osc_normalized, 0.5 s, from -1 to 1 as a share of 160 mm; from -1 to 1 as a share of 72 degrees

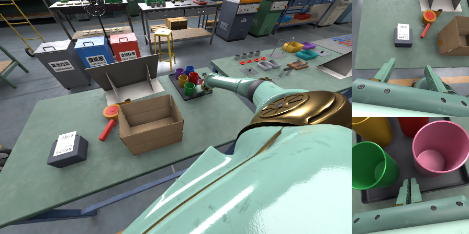R 515 -628 779, 48 -16 -86, -33 -94 0, 6. L 433 266 1085, 47 -33 -82, -57 -82 0, 70. Base. Head -42 52. Camera 125 -50 1358, 46 -41 -79, -67 -74 0

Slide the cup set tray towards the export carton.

[-0.130, 0.063, -0.014, 0.009, 0.017, 0.000, 0.86, 0.000, 0.000, 0.000, 0.000, 0.000, 0.000, -0.27, 0.000, 0.000, 0.000, 0.000, 0.000]
